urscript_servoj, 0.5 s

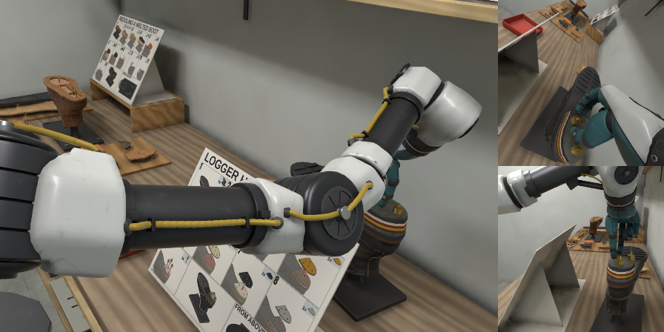R joints 53 52 52 65 -95 -57, 491 -597 243, 0 0 -100, 84 54 0, 30, tips 15 24 124, 23 69 125, 6 70 125, -9 40 65, -21 39 59. Torso joints 405. Base. Camera -267 -396 658, 90 4 -44, 7 -100 4
servoj([0.9237, 0.9148, 0.9051, 1.1301, -1.6501, -0.9875])
rq_move(175)
set_thumb([0.015, 0.024, 0.124])
set_index([0.023, 0.069, 0.125])
set_middle([0.006, 0.070, 0.125])
set_ring([-0.009, 0.040, 0.065])
set_little([-0.021, 0.039, 0.059])
set_torso([0.405])
set_base([0.000, 0.000, 0.0000])

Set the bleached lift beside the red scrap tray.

servoj([0.6858, 0.9924, 1.1595, 1.1842, -1.4691, -0.6286])
rq_move(182)
set_thumb([0.015, 0.025, 0.124])
set_middle([0.006, 0.068, 0.125])
set_little([-0.021, 0.039, 0.060])
